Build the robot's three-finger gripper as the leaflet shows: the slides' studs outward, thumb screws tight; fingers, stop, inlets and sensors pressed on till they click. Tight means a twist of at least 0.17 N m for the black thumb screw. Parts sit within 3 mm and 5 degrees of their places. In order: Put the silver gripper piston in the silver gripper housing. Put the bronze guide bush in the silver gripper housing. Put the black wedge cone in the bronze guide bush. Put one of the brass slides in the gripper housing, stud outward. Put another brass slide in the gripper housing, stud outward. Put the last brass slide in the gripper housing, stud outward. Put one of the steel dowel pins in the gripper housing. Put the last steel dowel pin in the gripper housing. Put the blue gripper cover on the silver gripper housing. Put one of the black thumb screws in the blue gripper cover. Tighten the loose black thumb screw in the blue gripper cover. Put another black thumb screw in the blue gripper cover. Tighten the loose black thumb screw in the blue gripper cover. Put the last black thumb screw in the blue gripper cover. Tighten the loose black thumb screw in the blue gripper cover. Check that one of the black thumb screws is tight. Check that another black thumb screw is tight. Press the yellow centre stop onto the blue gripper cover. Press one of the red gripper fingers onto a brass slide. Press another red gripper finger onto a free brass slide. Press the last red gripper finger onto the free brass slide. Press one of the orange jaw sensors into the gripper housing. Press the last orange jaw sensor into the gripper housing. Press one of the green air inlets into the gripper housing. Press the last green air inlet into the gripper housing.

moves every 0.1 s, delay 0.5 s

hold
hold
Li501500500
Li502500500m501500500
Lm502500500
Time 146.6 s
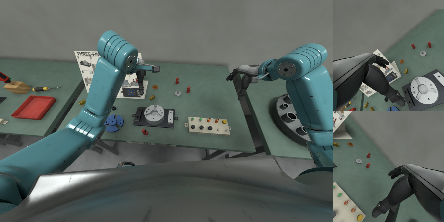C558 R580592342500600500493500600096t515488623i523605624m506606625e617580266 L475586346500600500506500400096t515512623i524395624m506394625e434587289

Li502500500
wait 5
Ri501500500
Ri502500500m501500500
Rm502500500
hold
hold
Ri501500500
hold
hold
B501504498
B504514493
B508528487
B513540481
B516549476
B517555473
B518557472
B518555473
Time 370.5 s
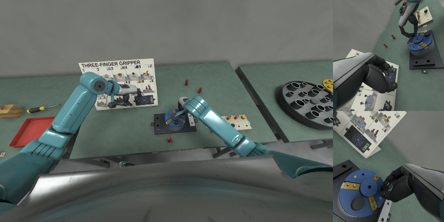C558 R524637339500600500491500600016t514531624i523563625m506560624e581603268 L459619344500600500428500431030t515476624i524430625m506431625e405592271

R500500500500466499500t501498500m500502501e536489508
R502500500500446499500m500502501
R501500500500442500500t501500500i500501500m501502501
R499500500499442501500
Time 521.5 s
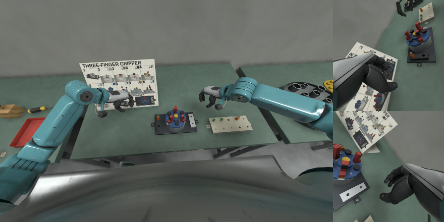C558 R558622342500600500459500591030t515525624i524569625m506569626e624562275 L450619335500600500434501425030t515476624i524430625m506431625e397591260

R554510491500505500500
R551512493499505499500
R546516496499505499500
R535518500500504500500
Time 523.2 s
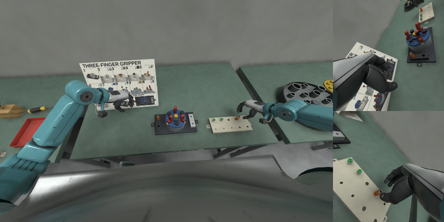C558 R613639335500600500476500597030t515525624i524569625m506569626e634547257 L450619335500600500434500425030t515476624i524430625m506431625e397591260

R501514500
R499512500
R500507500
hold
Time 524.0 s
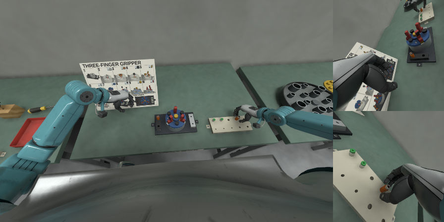C558 R614651335500600500476500597030t515525624i524569625m506569626e632555260 L450619335500600500434500425030t515476624i524430625m506431625e397591260

Rt500504500i500496500m500496500
Rt500504500i500496500m500496500
Ri500496500m500495500
Rt500504500i500496500
Rt500504500i500496500m500495500
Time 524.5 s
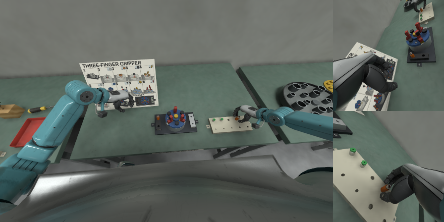C558 R613652335500600500476500597026t515527624i524568625m506567625e632555260 L450619335500600500434500425030t515476624i524430625m506431625e397591260

Rt500504500i500496500m500495500
Rt500499500i500496500m500500499
Rt500504499i499499500m500499499
Rt501510497i499498499m500496498
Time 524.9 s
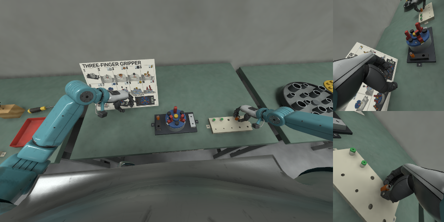C558 R614652335500600500476500597016t515532624i524563625m506561625e632555260 L450619335500600500434500425030t515476624i524430625m506431625e397591260

Rt501514496i499496498m500494498
Rt501510497i499496498m500495498
Rt501510497i499495498
R500497500m499495498
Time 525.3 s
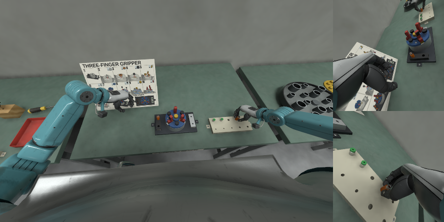C558 R614651335500600500476500597011t515533625i524559625m506558626e632555260 L450619335500600500434500425030t515476624i524430625m506431625e397591260

R500494500i499495499
R500492500
R499491500
R500489500
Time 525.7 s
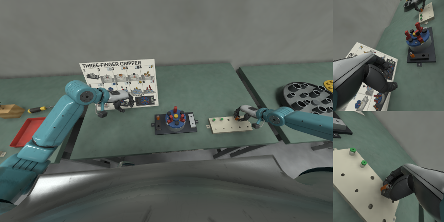C558 R614652335500600500476500597009t515535624i524560625m507558625e632555260 L450619335500600500434500425030t515476624i524430625m506431625e397591260

R500489500
hold
R500498500
hold
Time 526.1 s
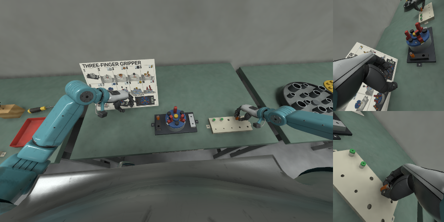C558 R614650335500600500476500597009t515535624i524560625m506558625e632554259 L450619335500600500434500425030t515476624i524430625m506431625e397591260

hold
R499491499
R496484497500499500500
R482485489500496500500
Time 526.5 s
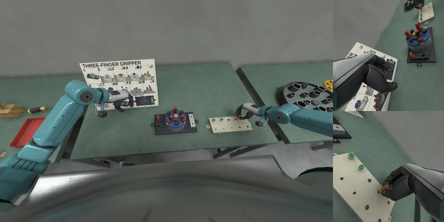C558 R614646335500600500476500597009t515535624i524560625m506558625e633551259 L450619335500600500434500425030t515476624i524430625m506431625e397591260

R466492480500493500500
R455495473500492500500
R452496470500491500500t500511497i499494498m500495498
R451496470500491500500t500512496i499493498m500494498
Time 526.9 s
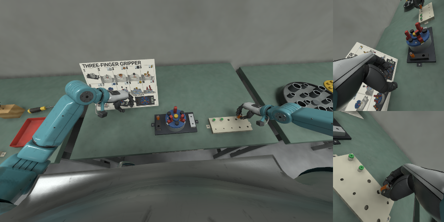C558 R613643335500600500476500597009t515535624i524560625m506558625e633550258 L450619335500600500434500425030t515476624i524430625m506431625e397591260

R452497471500491500500t500513495i499493497m500493497
R451497471499491500500
R450497471499490501500
R450496470500490501500t501513496e496514505
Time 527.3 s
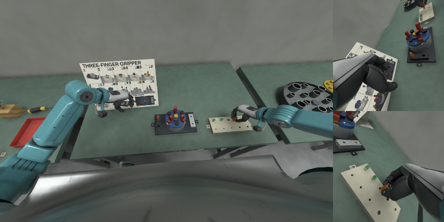C558 R599640326500600500467500594009t515535624i524560625m506558625e635546255 L450619335500600500434500425030t515476624i524430625m506431625e397591260

R452496470500491500500
R451496472500491500500
R449497472499490500500
R447497478499489500500
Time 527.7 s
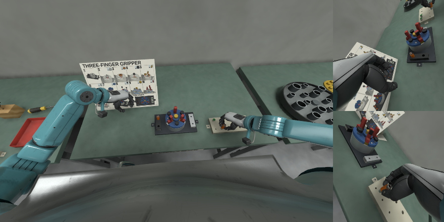C558 R578638314501600500454500589008t515535624i524559625m506558625e634548254 L450619335500600500434500425030t515476624i524430625m506431625e397591260

R446498484499488499500
R445498493498486498500t501511497i498495499m500495498
R445499502498485497500t500509497i499496499
R445500511498485496500
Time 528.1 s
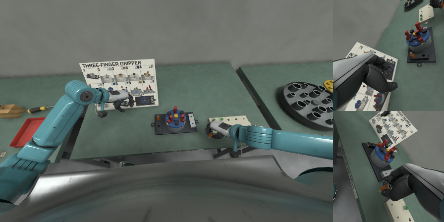C558 R557637302500600501443500582008t515535624i524559625m506558625e632556256 L450619335500600500434500425030t515476624i524430625m506431625e397591260

R446501519497485496500i499495498e450526545
R449501526497485496500t501511497i499494498e449514547
R452501531497485496500t501513496i498494498m500494497
R454501534496485496500m500493497
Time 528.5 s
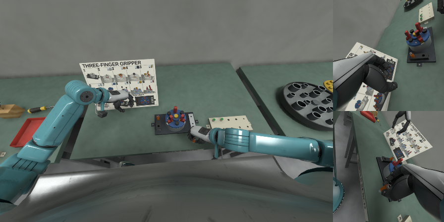C558 R534636297503600499429503570009t515535624i524559625m506558625e623573263 L450619335500600500434500425030t515476624i524430625m506431625e397591260

R455502535496485496500t501513496i498493498
R457503534496486496500
R461504531496488497500
R474510520498492498500
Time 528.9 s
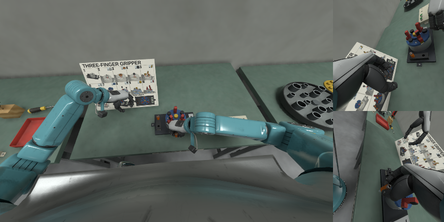C558 R512636306510599496415510552009t515535624i524559625m506558625e603585281 L450619335500600500434500425030t515476624i524430625m506431625e397591260

R488516509
R498514503500499500500
R500507501t501511497i499494498m499494498
R500503500t501509497i499495498m500495498
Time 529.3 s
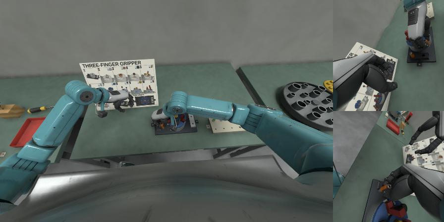C558 R494637320517598492407519532009t515535624i524559625m507558625e581584297 L450619335500600500434500425030t515476624i524430625m506431625e397591260

hold
R501501500
Ri499496499
hold
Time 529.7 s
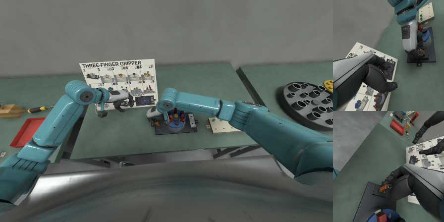C558 R489642324519598492406521527009t515535624i524559625m507558625e570583301 L450619335500600500434500425030t515476624i524430625m506431625e396591260

hold
R500501501501501499500
R501503502
R501504501501500500500
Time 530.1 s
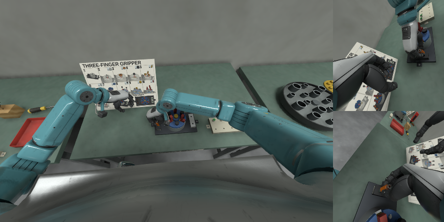C558 R489643324519598492406521527009t515535624i524559625m507558625e570583300 L450619335500600500434500425030t515476624i524430625m506431625e397591260

R500504500
R498503500t500510497i499495498
R496501501
R496501501t500511497i499494498
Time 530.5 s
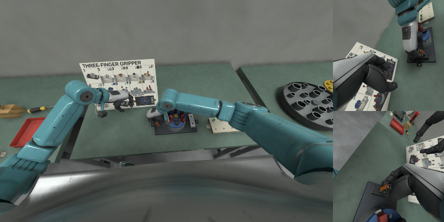C558 R489643325520598492406521528009t515535624i524560625m507558625e570583300 L450619335500600500434500425030t515476624i524430625m506431625e397591260

R497501501
R501501500502500505500
R505500499503500511500
R508501498504500514500
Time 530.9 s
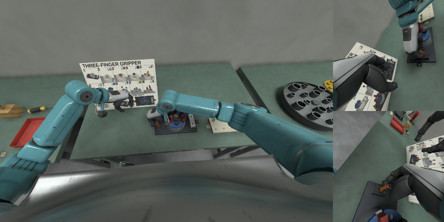C558 R489645325519598493406521528009t515535624i524559625m507558625e570584300 L450619335500600500434500425030t515476624i524430625m506431625e397591260

R509503498503500513500t501512496m499494497
R506504498502500508500t500509498i499496499m499495498
R502503500
R500502500
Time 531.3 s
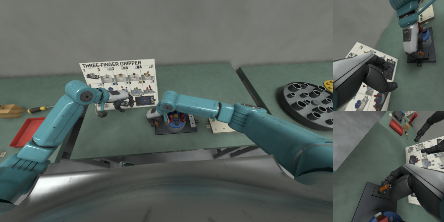C558 R488645325515599495405516528009t515535624i524559625m507558625e570585299 L450619335500600500434500425030t515476624i524430625m506431625e397591260

R500501500t500509497
hold
hold
hold
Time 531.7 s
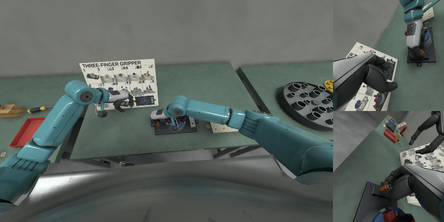C558 R490646324500600499404500528009t515535624i524559625m506558625e580587294 L450619335500600500434500425030t515476624i524430625m506431625e397591260

R500502500t501510497i499494498
R500504500t501511497m500494497
R500505500
R500505500
R500504500
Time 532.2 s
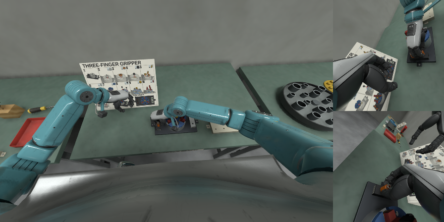C558 R490647324500600499404501528009t515535624i524559625m506558625e580588294 L450619335500600500434500425030t515476624i524430625m506431625e397591260

R501504500
Rt500513496i498494498
R501503501500500500500t500515495i498493498m500494498
R501503501t501516494i498492497m500493497
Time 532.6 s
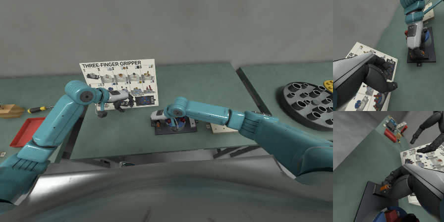C558 R490648324500600499404501528008t515535624i524559625m506558625e580588294 L450619335500600500434500425030t515476624i524430625m506431625e397591260

hold
hold
R501502501t500512496i498495498m499495498
R501501501t499509498i499496499m500497499
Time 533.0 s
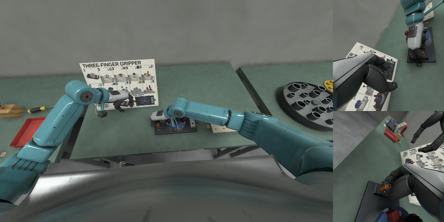C558 R490649324500600499404500528008t516535624i524559625m506557625e579588293 L450619335500600501434500425030t515476624i524430625m506431625e397591260

R501500501t499507498i499497499
Rt499505498i499497499m500498499
R501499501t499504498i499498499m500498499
R501497501t499504499m500499499
R501494501t499503500m500499500
R500491501i500498500
R500489501t500502499
R500490500
R500491500i499497499
R500493500t501502500m500498500
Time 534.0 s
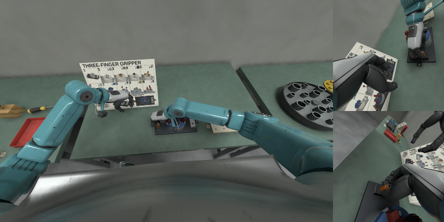C558 R491649324500600499404500528010t515534624i524560625m506558625e580588293 L450619335500600500434500425030t515476624i524430625m506431625e397591260

R500492500
R500492499i500499500
hold
R500499500i500499500
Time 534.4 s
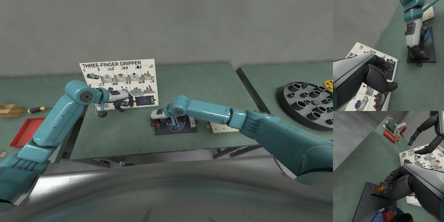C558 R491645325500600499404500528008t515536624i524560626m506557625e580587294 L450619335500600500434500425030t515476624i524430625m506431625e397591260

Rt500503501i500496500m500495500
Ri500496500
Rt500504500i500496500
Rt500504500i500495500
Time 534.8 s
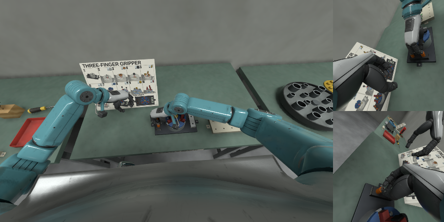C558 R491641324500600499404500528005t515538624i524559625m506556625e581586295 L450619335500600500434500425030t515476624i524430625m506431625e397591260

Rt500503499i500499500
R500496500t500500499i500502500m500501500
R500488500t499493500i501508500m500507500
R506479495500502500500t499486500i500513500m500514500
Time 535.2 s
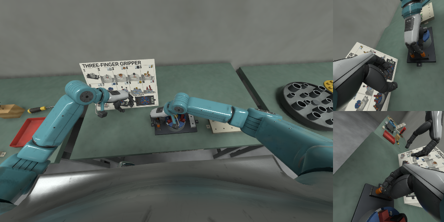C558 R491641324500600499404500528000t516539625i524556625m506552626e581586295 L450619335500600500434500425030t515476624i524430625m506431625e397591260

R517473487500505500500t500485500i500513500m500516500
R528471480500508500500m500511500
R535471475501510500500
R540474475500511500500t500498500
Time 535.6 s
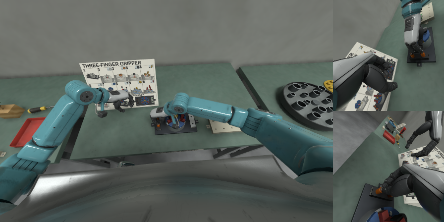C558 R491641324500600499404500528000t516542624i524553625m506551626e581586295 L450619335500600500434500425030t515476624i524430625m506431625e397591260

R546480480500512500500e544485479
R551488488500511499500
R554496497500510499500
R554503505499509500500
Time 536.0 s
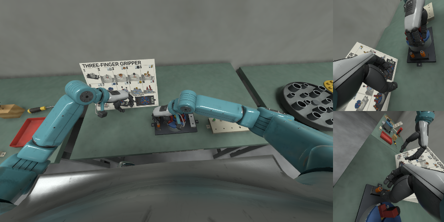C558 R497630320500600499406500534025t515527624i524567625m506567625e589584293 L450619335500600500434501425030t515476624i524430625m506431625e397591260

R552508510499508500500
R551511515500507500500
R550513518500507500500
R549515519500506499500
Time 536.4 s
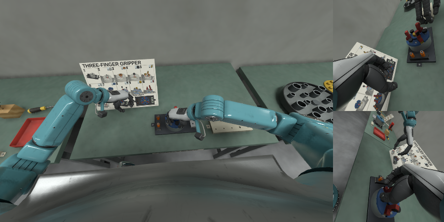C558 R516621311500600501413499549028t515525624i524568625m506568626e608578284 L450619335500600500434501425030t515476624i524430625m506431625e397591260

R548516519500506499500
R548516519500506500500
R549516519500506500500
R546517520500506500500
